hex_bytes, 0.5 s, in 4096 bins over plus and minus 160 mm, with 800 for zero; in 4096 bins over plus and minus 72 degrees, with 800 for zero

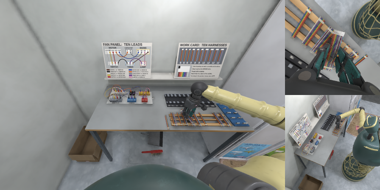R 331 556 444, 2 100 0, -91 2 -42, 29. Base. Head -18 40. Camera 638, 0 64 77, 100 0 0

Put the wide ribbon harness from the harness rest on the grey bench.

57DE2484F8027FD612D13800800800800800
